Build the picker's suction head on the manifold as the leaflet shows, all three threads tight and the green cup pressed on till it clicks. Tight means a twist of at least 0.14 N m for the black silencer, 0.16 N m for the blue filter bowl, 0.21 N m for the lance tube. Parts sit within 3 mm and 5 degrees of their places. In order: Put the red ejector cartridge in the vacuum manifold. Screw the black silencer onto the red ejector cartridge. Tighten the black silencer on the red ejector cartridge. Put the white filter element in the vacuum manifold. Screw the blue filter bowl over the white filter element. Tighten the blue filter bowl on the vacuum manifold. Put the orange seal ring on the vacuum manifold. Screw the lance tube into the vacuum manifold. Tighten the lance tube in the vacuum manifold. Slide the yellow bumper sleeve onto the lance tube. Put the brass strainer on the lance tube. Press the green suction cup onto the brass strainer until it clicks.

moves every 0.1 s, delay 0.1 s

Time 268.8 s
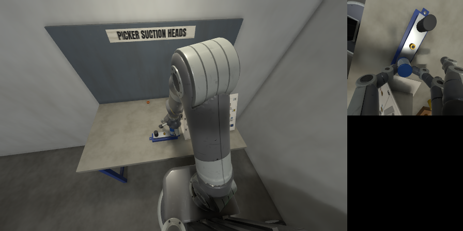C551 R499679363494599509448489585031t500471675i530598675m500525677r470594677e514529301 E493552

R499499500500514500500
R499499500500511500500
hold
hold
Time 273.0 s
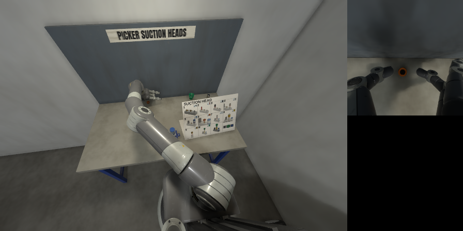C551 R438689456506586550599488509054t500460663i530619662m500538666r470623659e464604331 E493552

hold
Ri500508493
R499500499i500503497
R499503499t500505494m500495494
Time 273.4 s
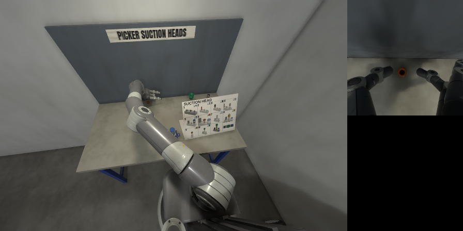C551 R439690457506586551599488509056t500459664i530624658m500538666r470625657e464604331 E493552

R500507499
R501511499m500496495
R501515498t500502498m500497499
R500517499m500497499
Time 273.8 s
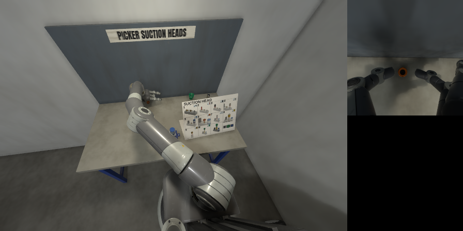C551 R438692456506586551599488509046t500464659i530624657m500533661r470625657e464606331 E493552

R500516499t500501500m500497500
R500513500t500502501
R500508500t500503501
R500505500t500501500m500498499
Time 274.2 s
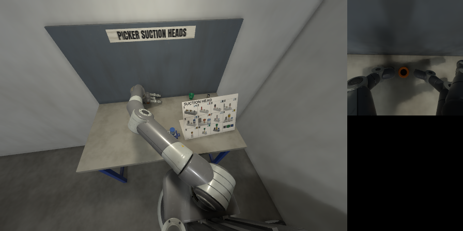C551 R438699456506586551599488509042t500465657i530624657m500530660r470625657e464610331 E493552

R500503500t500502500m500500499
R500501500m500501500
hold
hold
Rt500505500m500495500
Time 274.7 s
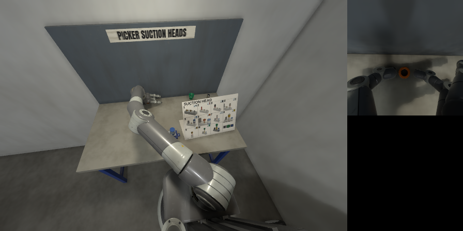C551 R438701456506586551599488509039t500467658i530624657m500530660r470625657e464611332 E493552

R501501500m500495500
Rt500505500m500495500
R501500500m500495500
R501500500t500502500m500495500
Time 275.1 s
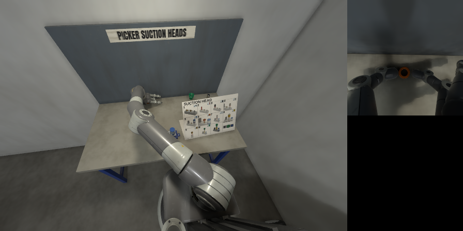C551 R439701456506586551599488509030t500472658i530624657m500525660r470625657e464611332 E493552

Rt500503500m500495500
Rt500503500m500495500
Rt500504500m500495500
Rt500504500m500495500
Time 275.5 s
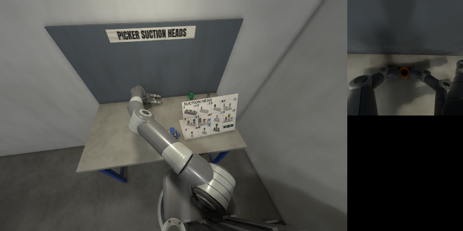C551 R439701456506586551599488509022t500475658i530624657m500520660r470625657e464610332 E493552

Rt500500499m500498499r500499501
Rt500502498i500494505m500495497r500494505
Ri500493506r500493506
R500499500t500504498i500492506m500494497r500492506
R500496500t500503499i500492506m500496498r500492506
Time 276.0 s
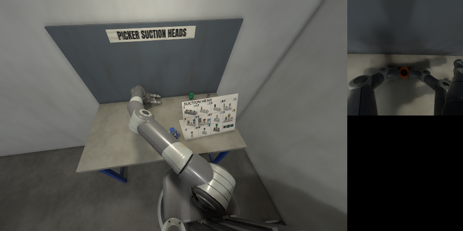C551 R439701456506586551599488509021t500475658i530620661m500519660r470620661e464610332 E493552

R500493500i500492506r500492506
R500492500i500494505r500493505
R500492500r500496502
R500492500i500498501r500499501
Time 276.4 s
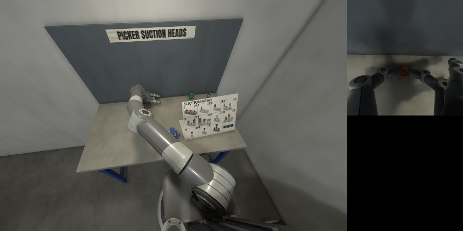C551 R439698456506586551599488509021t500475658i530611668m500519660r470610668e464609331 E493552

R500494500i500502499
R500496500
hold
Ri500504497r500501499
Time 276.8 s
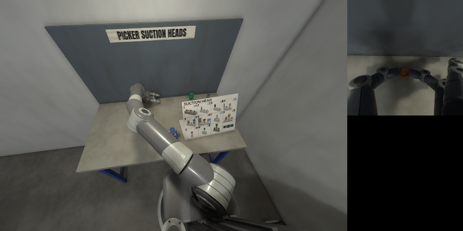C551 R439696456506586551599488509021t500475658i530613667m500519660r470610668e464607331 E493552

hold
hold
R502490496500499500500
R505479491499496500500
R510472480497491499500
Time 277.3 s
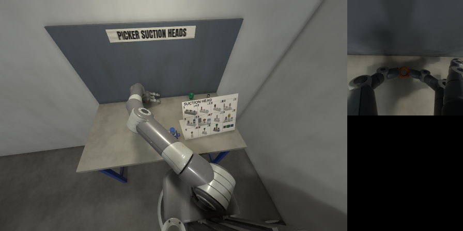C551 R439695455506586551599488510021t500475658i530616664m500519660r470611667e463605330 E493552

R516474470495487498500e502447482
R518477463494483498500m500495498r500498501e508444481
R521481459493481498500i500499501r500497502e517442484
R522484456494479498500i500498501m500494498r500495503
